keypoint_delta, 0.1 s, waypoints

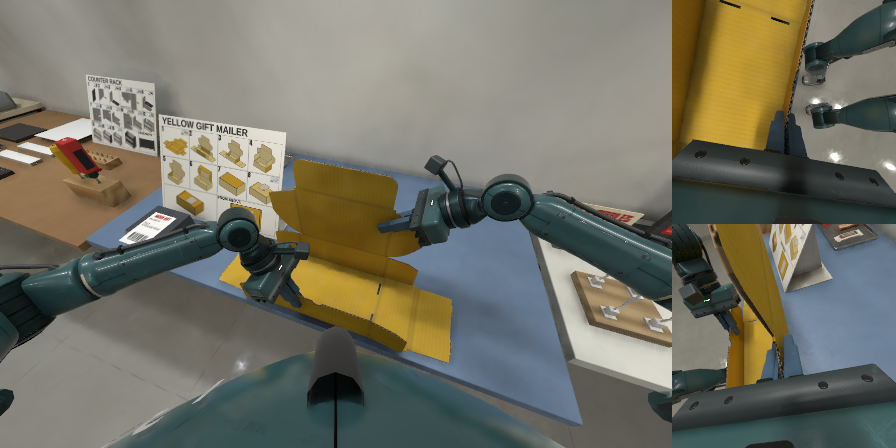R 101 351 348, -75 59 30, 38 0 93, 3. L -84 481 251, 38 91 -14, -34 0 -94, 3. Base. Head 0 45. Camera 540, 0 71 71, 100 0 0

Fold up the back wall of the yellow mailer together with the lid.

R497503501503502502500502494 L500501500503499506499499497 B500500500 E499500
